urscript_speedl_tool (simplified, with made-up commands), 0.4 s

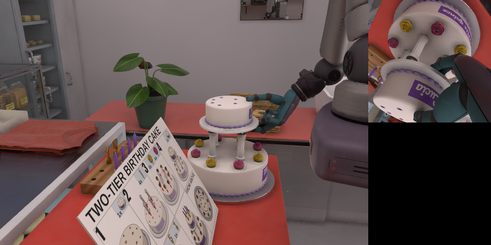R 189 306 912, -99 5 11, 5 100 -1, 61, tips 15 10 125, 24 86 125, 6 86 125, -10 43 56, -22 42 50. Base. Camera 539, -1 35 94, 100 2 0

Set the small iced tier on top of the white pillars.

speedl(in_tool([0.006, 0.010, 0.000, 0.00, 0.02, 0.00]), a=5)
rq_move(132)
set_thumb([0.000, 0.000, 0.000])
set_index([0.000, 0.000, 0.000])
set_middle([0.000, 0.000, 0.000])
set_ring([0.000, 0.000, 0.000])
set_little([0.000, 0.000, 0.000])
set_base([0.000, 0.000, 0.000])
